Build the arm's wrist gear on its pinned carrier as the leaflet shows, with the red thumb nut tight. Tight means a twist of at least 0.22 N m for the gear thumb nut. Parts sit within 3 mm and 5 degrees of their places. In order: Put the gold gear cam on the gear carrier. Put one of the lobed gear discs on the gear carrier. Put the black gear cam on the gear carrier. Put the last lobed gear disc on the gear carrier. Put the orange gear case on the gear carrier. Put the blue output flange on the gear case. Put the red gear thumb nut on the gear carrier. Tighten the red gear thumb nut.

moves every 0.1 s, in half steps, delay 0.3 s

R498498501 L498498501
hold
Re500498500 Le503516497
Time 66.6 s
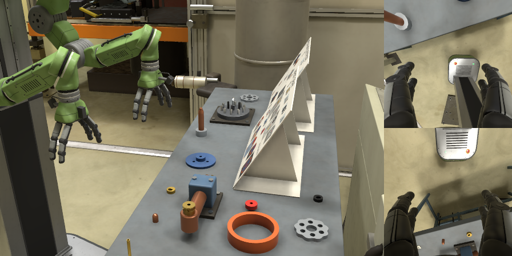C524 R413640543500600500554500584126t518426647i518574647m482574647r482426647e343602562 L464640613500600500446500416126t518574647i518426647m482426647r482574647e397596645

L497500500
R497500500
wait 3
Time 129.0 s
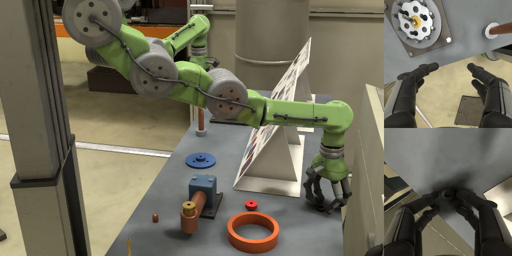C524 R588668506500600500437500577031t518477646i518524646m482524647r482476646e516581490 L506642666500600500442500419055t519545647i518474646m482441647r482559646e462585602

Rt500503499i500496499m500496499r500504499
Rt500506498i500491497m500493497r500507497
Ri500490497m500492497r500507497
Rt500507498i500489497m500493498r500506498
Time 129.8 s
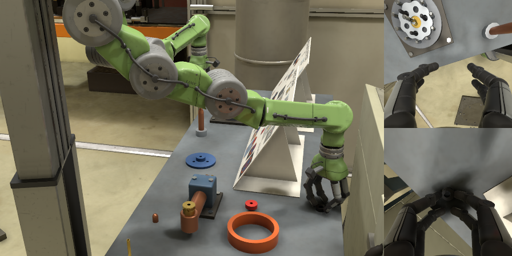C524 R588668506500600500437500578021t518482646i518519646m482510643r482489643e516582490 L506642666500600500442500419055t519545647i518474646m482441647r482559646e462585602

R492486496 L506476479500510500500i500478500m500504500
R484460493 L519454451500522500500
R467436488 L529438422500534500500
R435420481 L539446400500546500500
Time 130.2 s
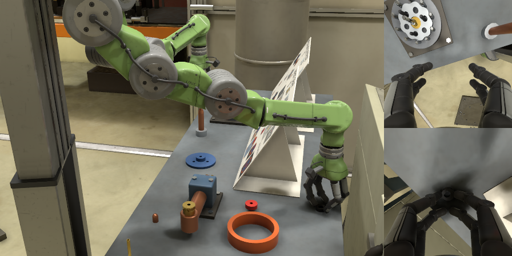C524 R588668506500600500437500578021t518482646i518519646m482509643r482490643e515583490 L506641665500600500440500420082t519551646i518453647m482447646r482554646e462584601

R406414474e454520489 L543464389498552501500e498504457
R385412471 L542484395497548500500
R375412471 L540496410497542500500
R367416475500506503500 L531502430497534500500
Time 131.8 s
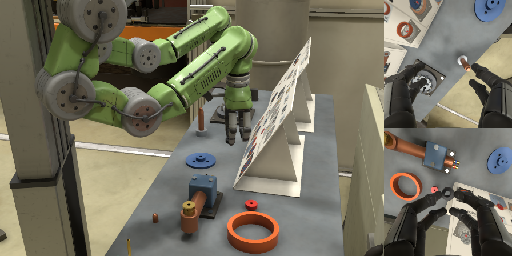C524 R530626526500600499496501600021t518482646i518519646m482509643r482490643e469592488 L522629628500600500405500467089t519553646i518447647m482447647r482554646e460583585

R494516499
hold
hold
hold
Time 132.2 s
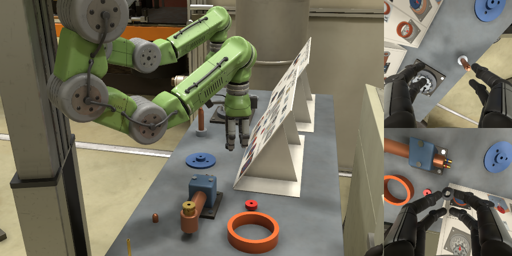C524 R529633529500600500497500600021t518482646i518519646m482509643r482490643e469597488 L522629628500600500405500467089t519553646i518447647m482447647r482554646e460583585

hold
L497498497
B500503500
B500510500
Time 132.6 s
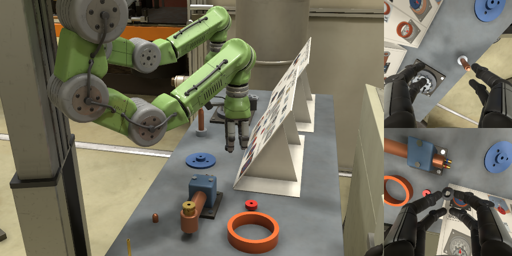C524 R529634529500600500497500600021t518482646i518519646m482509643r482490643e469597488 L522629628500600500406500467089t519553646i518447647m482447647r482554646e460583585

B500517500
B500524500
B500530500
B500536500
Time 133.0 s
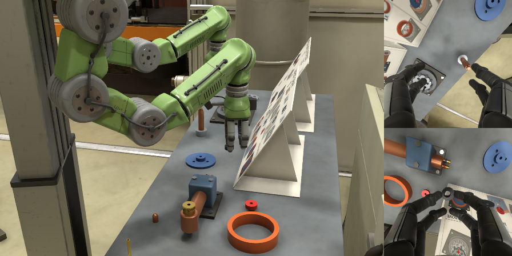C524 R529634532500600501497499600021t518482646i518519646m482509643r482490643e469597492 L522629631500600501405500467089t519553646i518447647m482447647r482554646e460583589

B500542500
B500547500
B500551500
B499555500
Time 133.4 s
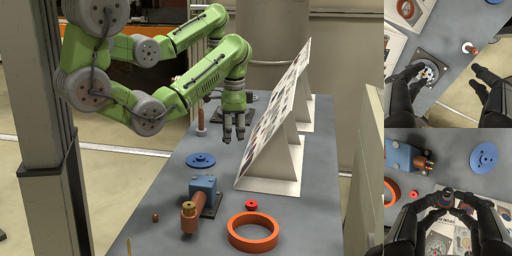C524 R528634547500600500497500600021t518482646i518519646m482509643r482490643e468597506 L521629646500600500406500467089t519553646i518447647m482447647r482554646e459583604

B499558500
B500561500
B500563500
B500563500
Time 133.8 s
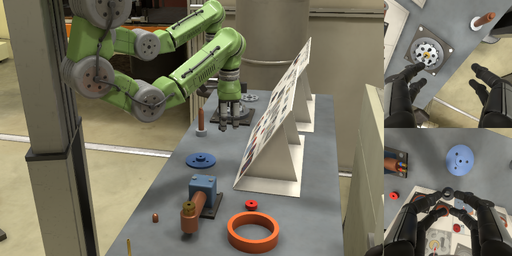C524 R526634570500600500497500600021t518482646i518519646m482509643r482490643e466597529 L519629669500600500405500467089t519553646i518447647m482447647r482554646e457583627

B500562500
B500562500
B500560500
B500557500
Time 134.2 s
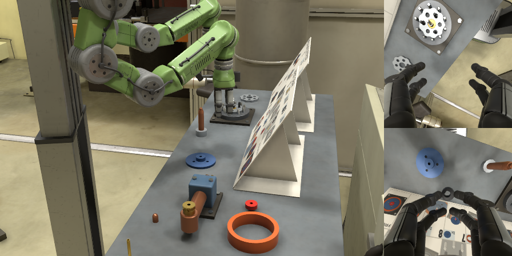C524 R524634597500600500497500600021t518482646i518519646m482509643r482490643e464597556 L517629696500600500406500467089t519553646i518447647m482447647r482554646e455583653

B499554501
B499551500
B500547500
B500541500
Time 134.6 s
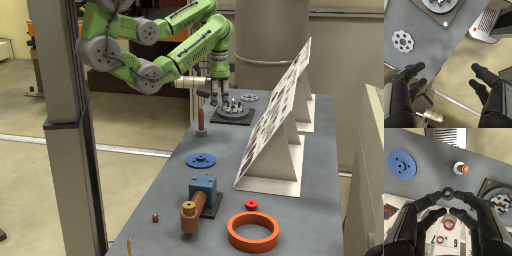C524 R522634622500600500497500600021t518482646i518519646m482509643r482490643e462597581 L515629721500600500406500467089t519553646i518447647m482447647r482554646e453583678

B500535500
B500529500
B500522500
B500516500
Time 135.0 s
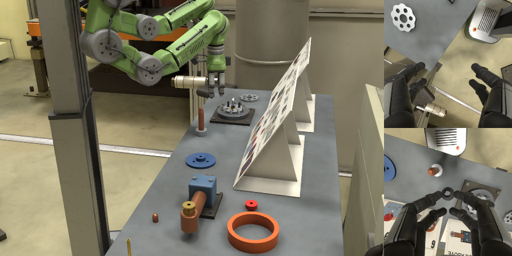C524 R520634640500600500497500600021t518482646i518519646m482509643r482490643e460597598 L513629739500600500406500467089t519553646i518447647m482447647r482554646e451583696

B500509500
hold
hold
hold
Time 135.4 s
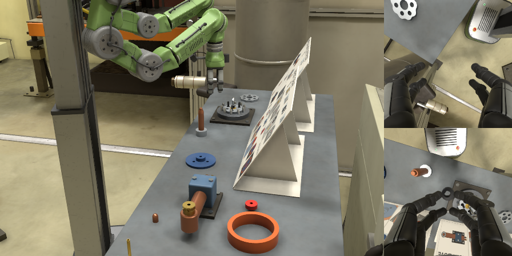C524 R520634647500600500497500600021t518482646i518519646m482509643r482490643e460597606 L513629746500600500406500467089t519553646i518447647m482447647r482554646e450583703

hold
hold
hold
R504492505500498500500t500509497i500488497m500498500r500503500
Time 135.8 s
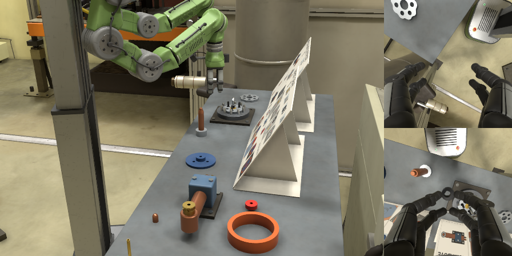C524 R520634647500600500497500600021t518482646i518519646m482509643r482490643e460597606 L513629746500600500406500467089t519553646i518447647m482447647r482554646e451583703

R510486509500496500500t500514494i500481493m500491496r500510496
R529488525500490500500t500515494i500479492m500489495r500511495e530476524
R546496543500484500500m500492496r500508496
R560502557500478500500t500513495i500482494m500495498r500505498
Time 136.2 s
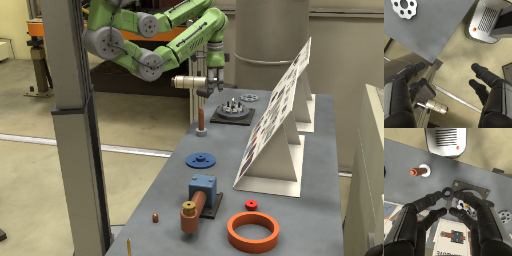C524 R521633648500600500496500600020t518482646i518519646m482507643r482493643e461596607 L513629746500600500406500467089t519553646i518447647m482447647r482554646e451583703

R566512564502476499500t500512496i500484495m500497499r500503499e563482551
R564530564502476499500t500511497i500485496m500498500r500502500e557486546
R555548553502480499500t500509497i500486496m500499500r500501500
R540550539503484497500t500507498i500488497m500502501r500498501
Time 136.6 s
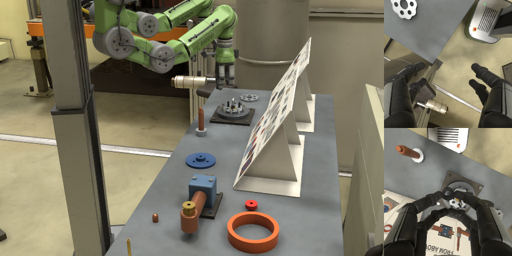C524 R533634659499600499481501598020t518483646i518519647m482506642r482494642e473591616 L513629746500600500406500467089t519553646i518447647m482447647r482554646e451583703

R527542527503490497500t500506498i500491497m500504501r500496501
R514530514503494497500t500504499i500493498m500505502r500495502
R507514505t500504499i500494498m500505502r500495502
R502504499t500503499i500495499m500504502r500495502
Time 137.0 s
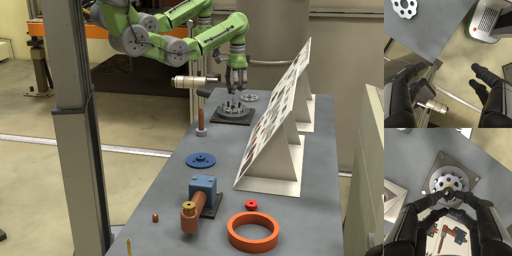C524 R543644669499600499470501595021t518483647i518519647m482508643r482492643e482590624 L513629746500600500406500467089t519553646i518447647m482447647r482554646e450584703

R499500498m500503501
Rt500503499i500496499m500503501r500497501
hold
R499498498t500502499m500510501r500490501
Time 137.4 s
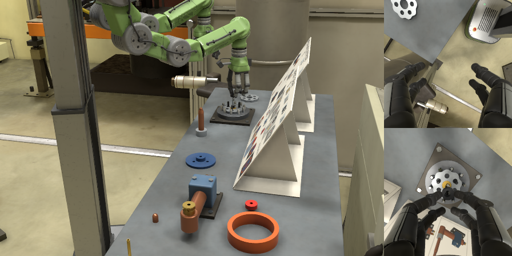C524 R544646670500600500469500595022t518482647i518520648m482513646r482486646e483591624 L513629746500600500406500467089t519553646i518447647m482447647r482554646e450584703

Rm500516502r500484502
Rm500521503r500479503
Rm500521502r500479502
Rt500503499m500522500r500478500
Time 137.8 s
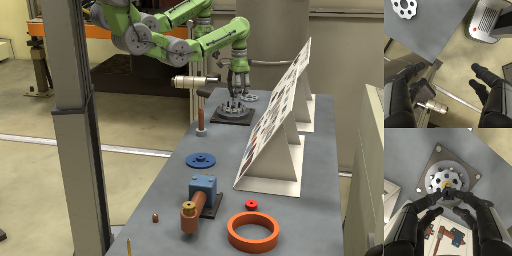C524 R544646670500600500469500595022t518482647i518520648m482522647r482477647e482591624 L513629746500600500406500467089t519553646i518447647m482447647r482554646e451584703

Rm500519498r500481498
Rm500517497r500484497
Rr500490498
hold
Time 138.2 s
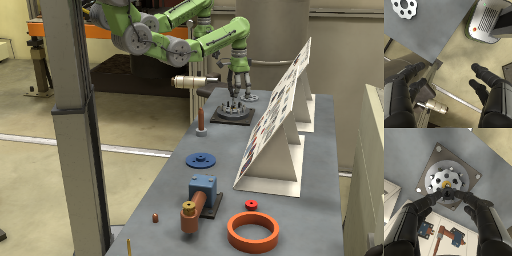C524 R544646670500600500469500595022t518482647i518520648m482549648r482451648e482591624 L513629746500600500406500467089t519553646i518447647m482447647r482554646e450584703

hold
hold
R498498494503498500500
R496500493506496501500
R498502494
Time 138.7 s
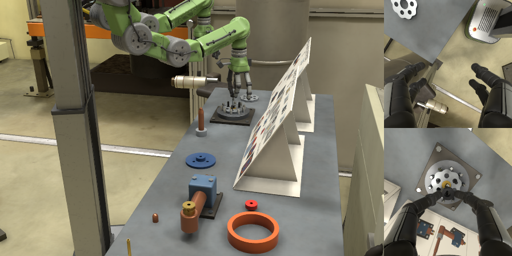C524 R544646670500600500469500595022t518482647i518520648m482559646r482441647e482591624 L513629746500600500406500467089t519553646i518447647m482447647r482554646e451584703

R497504497
R499504498
R499508498
R499508498
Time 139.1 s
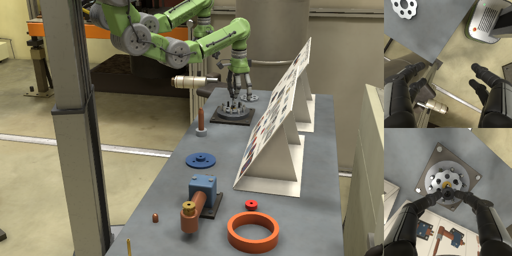C524 R544647669499600502467498594022t518482647i518520648m482559646r482441647e482592623 L513629746500600500406500467089t519553646i518447647m482447647r482554646e450584703

R497510497
R497510497
R497508497
R499508498
